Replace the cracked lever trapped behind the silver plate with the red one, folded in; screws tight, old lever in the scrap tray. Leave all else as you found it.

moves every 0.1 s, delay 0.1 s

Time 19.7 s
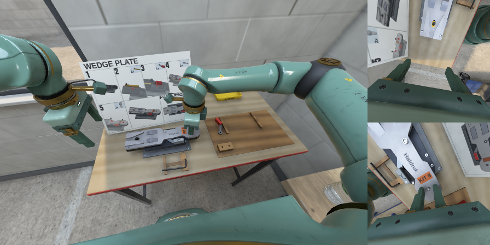C552 R504600323500600500497500600017e576538317 L426579306499600501518501402088e370526261 E490552

R500499500500441500500
R500499501500440500500
R500499500501440500500
R500499500501441500500
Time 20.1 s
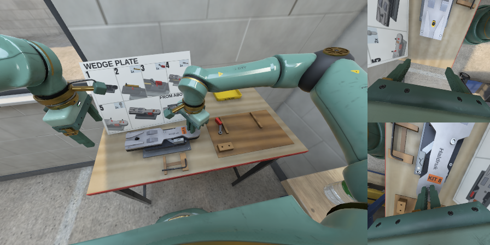C552 R503600322500600500420500560008e575532318 L426579306499600501518501402088e370526261 E490552

R500499500500441500500
R500498500500440500500
R500498499500440500500
R500498499501440500500
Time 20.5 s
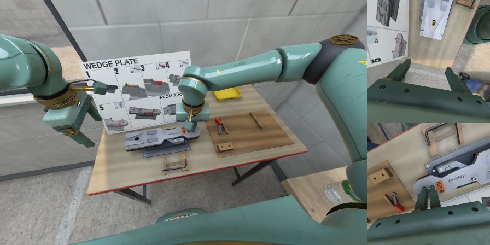C552 R504600321500600500403500475008e574527318 L426579306499600501518501402088e370526261 E490552

R500498499501440500500
R501498499500441500500
R501498500500441500500
R501498500500440500500
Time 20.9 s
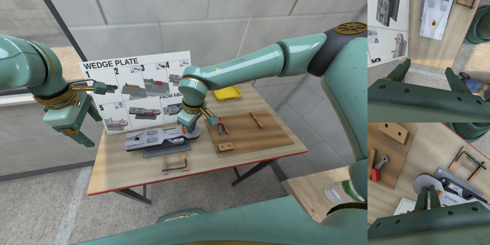C552 R504600321499600500459500409008e573522317 L426579306499600501518501402088e370526261 E490552

R501498500500440500500
R501498500500440500500e496485498
R501498500500441500500
R501498500501441500500
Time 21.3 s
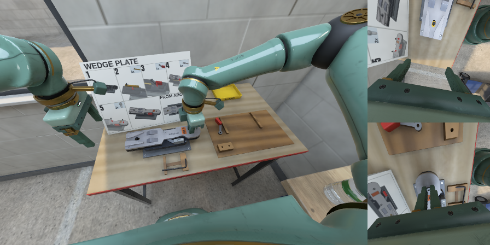C552 R504601322499600499546500411008e571518317 L426579306499600501518501402088e370526261 E490552

R501498500501440500500
R500498501501440500500
R500498501500441500500
R501498501501441500500
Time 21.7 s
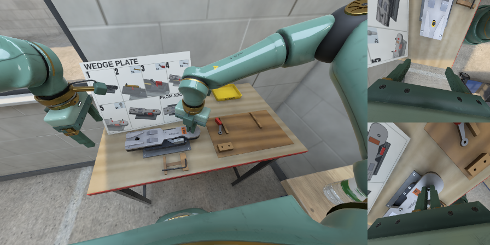C552 R504601322499600499598500480008e569515317 L426579306499600501518501402088e370526261 E490552

R501498501501440500500
R501498501501440500500
R501498501501440500500
R501498500501445500500
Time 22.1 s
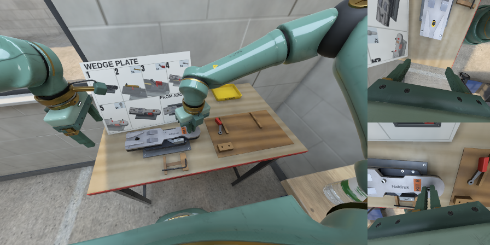C552 R504601323500600499576501565008e569512316 L426579306499600501518501402088e370526261 E490552

R500498500501466500500
R500498500501487499500
hold
R500498500500500500500
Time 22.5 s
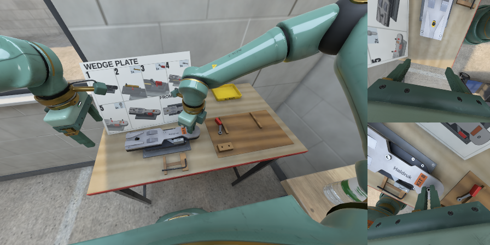C552 R504601323501600500552500585008e568511316 L426579306499600501518501402088e370526261 E490552

hold
hold
R500498500500525500514
R500498500500550500510
R500498500500560500500
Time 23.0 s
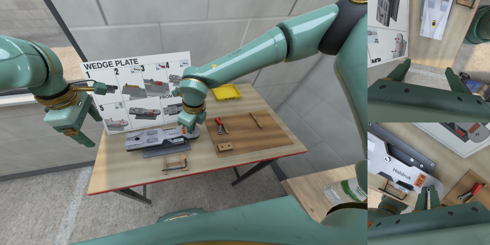C552 R504600323500600499572500569021e568512316 L426579306499600501518501402088e370526261 E490552

R501500500500560500500
R500501499500560500500
R500500499500560500500
R500500499500559500500
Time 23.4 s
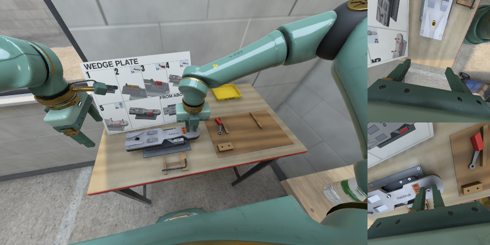C552 R504600323500600499599500486018e570515317 L426579306499600501518501402088e370526261 E490552

R500500500500559500500
R500499500500560500500
R501500499500560500500e502506501
R500500499500559500500
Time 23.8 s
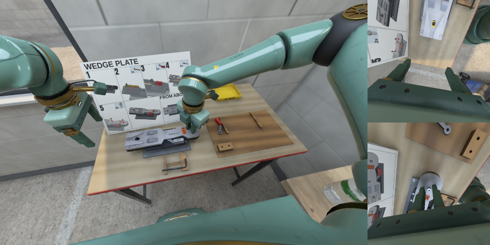C552 R505600322499600499551500414018e571518317 L426579306499600501518501402088e370526261 E490552

R500499499500559500500
R500499499501560500500
R501500499501560500500
R500500500500560500500
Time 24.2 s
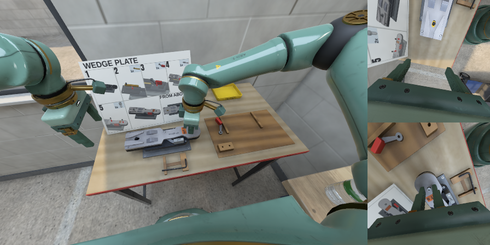C552 R504599321499600500464500407018e573521317 L426578306499600501518501402088e370526261 E490552

R500500500500560500500
R500500500500559500500
R500500499500559500500
R500500499500560500500
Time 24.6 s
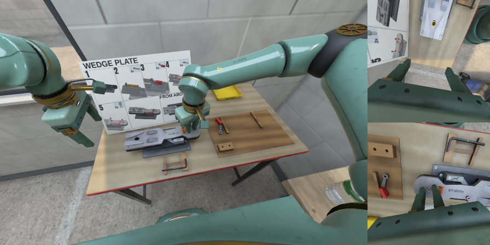C552 R504599321500600500405500469018e574526318 L426578306499600501518501402088e370526261 E490552

R500500500500560500500
R500499500500560500500
R500499500500560500500
R500500499500559500500e502510499
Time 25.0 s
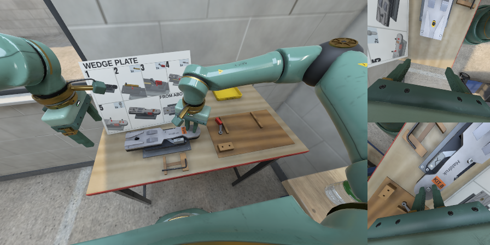C552 R503599322500600500417500556018e575532318 L426578306499600501518501402088e370526261 E490552

R500500499500559500500
R500499499500560500500
R501500500500556500500
R500500500500535500500
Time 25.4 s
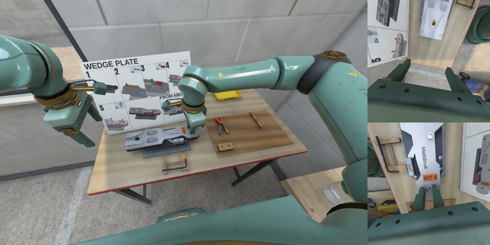C552 R503600323500600500491500600018e576538317 L426579306499600501518501402088e370526261 E490552

hold
R500499499
hold
R501499500500496500482
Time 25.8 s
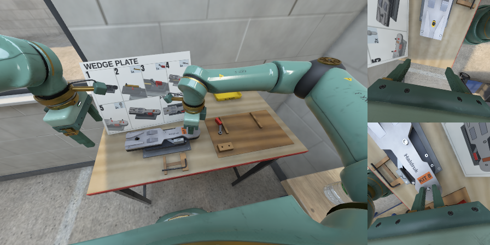C552 R503600323500600500512500599018e576539317 L426579306499600501518501402088e370526261 E490552

R500500499500475500500
R500500500500453500500
R501500500500442500500
R501500500500440500500
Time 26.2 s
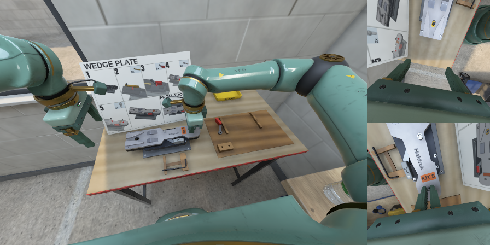C552 R503600322500600500465500594009e576535318 L426579306499600501518501402088e370526261 E490552

R501500500500440500500
R501500500501440500500
R500500500501440500500
R501500500500441500500
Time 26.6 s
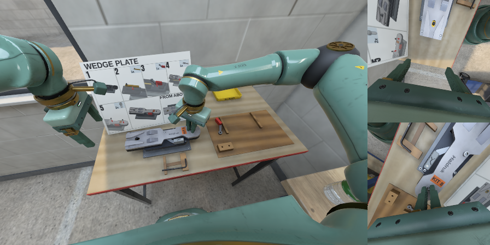C552 R503600322500600500405500530009e575529318 L426579306499600501518501402088e370526261 E490552

R501500500500441500500
R501500500501440500500e494485500
R501500500501440500500
R501499500501440500500
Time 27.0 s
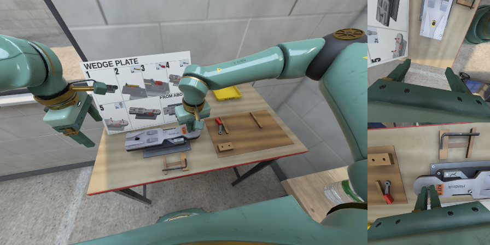C552 R504599321499600500417500444009e573523318 L426578306499600501518501402088e370526261 E490552

R501499500500441500500
R501499500500441500500
R501499500501440500500
R501500500501440500500
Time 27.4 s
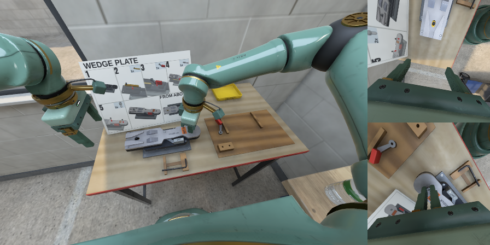C552 R504599321499600500491500400009e572519317 L426578306499600501518501402088e370526261 E490552

R501500500500440500500
R501499500500441499500
R501499500501441500500
R501499500501440500500
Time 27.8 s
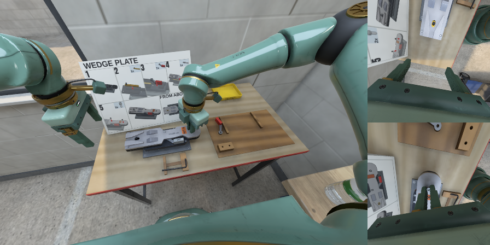C552 R505599322499600499572500431009e571515316 L426578306499600501518501402088e370526261 E490552

R501499500500440500500
R501499501500440500500
R501499501500440500500
R500499501501441500500
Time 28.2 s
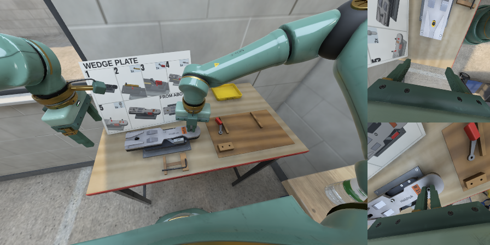C552 R504599322500600499599501514009e570513316 L426578306499600501518501402088e370526261 E490552

R500500501501441500500
R500500501501444500500
R500500501501465500500e496494499
R500500501501488500500
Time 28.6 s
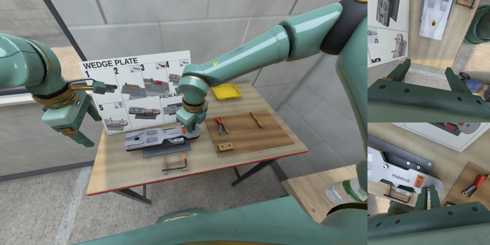C552 R504599323500600499557501582009e568510316 L426578306499600501518501402088e370525261 E490552

R500500500501498500500
hold
R500500500500504500515
R500500500500525500509
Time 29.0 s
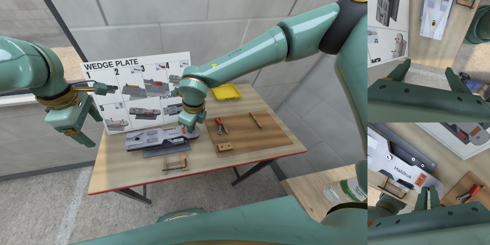C552 R504600323500600499553500585009e568511316 L426579306499600501518501402088e370526261 E490552

R500500500500548500500
R500499500500558500500
R501499499500560500500
R501499499500560500500
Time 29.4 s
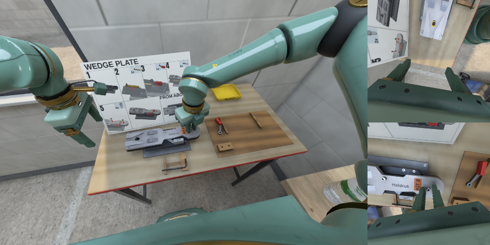C552 R504600323500600499595500531018e569514316 L426579306499600501518501402088e370526261 E490552

R500499499500560500500
R500500500500560500500
R500500500500559500500
R500500499500559500500e501505501
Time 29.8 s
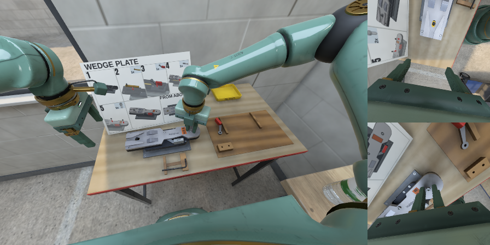C552 R505600322500600499583500445018e571517317 L426579306499600501518501402088e370526261 E490552

R500500499500560500500
R500500500500560500500
R500499500500560500500
R500500499500560500500
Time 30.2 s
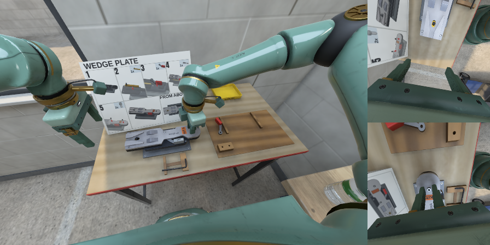C552 R505600322499600499508500400018e572519317 L426579306499600501518501402088e370526261 E490552

R500500500501559500500
R500500500501559500500
R500500499500560500500
R500499499500560500500
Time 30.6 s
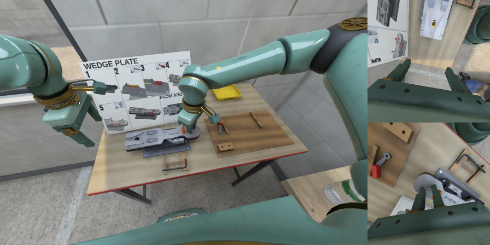C552 R504600321499600501427500431018e573524317 L426579306499600501518501402088e370526261 E490552

R500499499500560500500
R500500499500559500500
R500501500500559500500e502509500
R500500500500560500500
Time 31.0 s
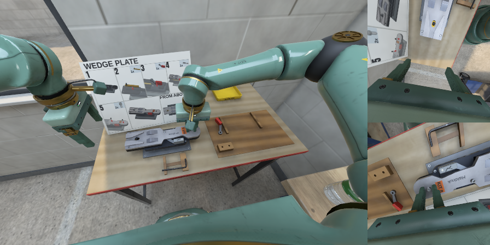C552 R503600322500600501401500514018e575528318 L426579306499600501518501402088e370526261 E490552

R501499499500560500500
R501500499500560500500
R500500500500560500500
R500500500500559500500
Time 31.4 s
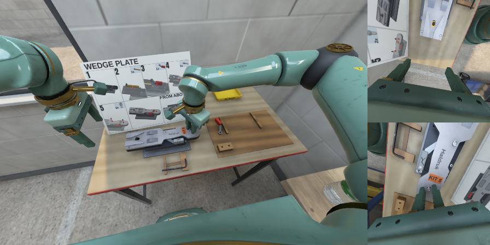C552 R503600322500600500450500586018e576534318 L426579306499600501518501402088e370526261 E490552

R500500500500555500500
R500500499500535500500
hold
hold
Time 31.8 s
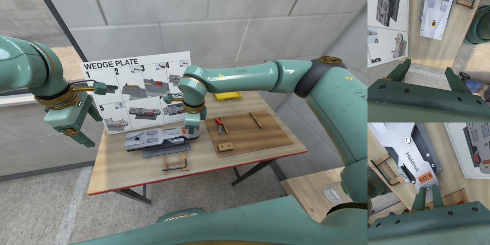C552 R503600323500600500512500599018e576539317 L426579306499600501518501402088e370526261 E490552

hold
R500499500500475500482
R500499500500450500500
R500499500500441500500
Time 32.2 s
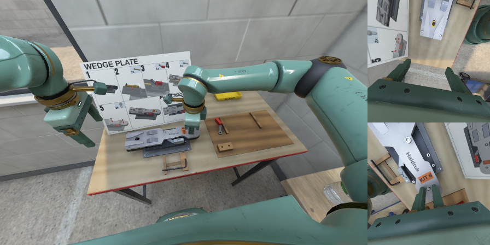C552 R503600323501600500487500599009e576536318 L426579306499600501518501402088e370526261 E490552

R500499500500440500500
R500499499500440500500
R500499499500440500500e496483501
R500499499500440500500
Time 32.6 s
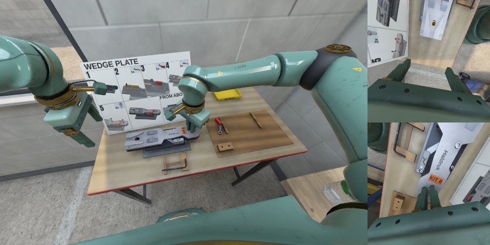C552 R503600322500600500414500551008e575530318 L426579306499600501518501402088e370526261 E490552

R500499499500441500500
R501499499500441500500
R501499499500440500500
R501499499500440500500
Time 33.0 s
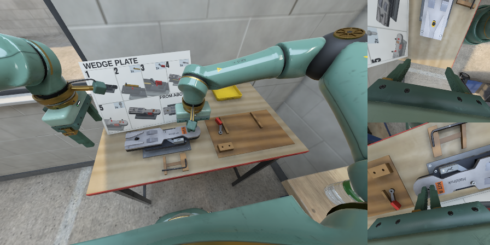C552 R504599321500600500406500465008e573524317 L426578306499600501518501402088e370526261 E490552

R501499499500440500500
R501498500500441500500
R501498500500441500500
R501498500500440500500
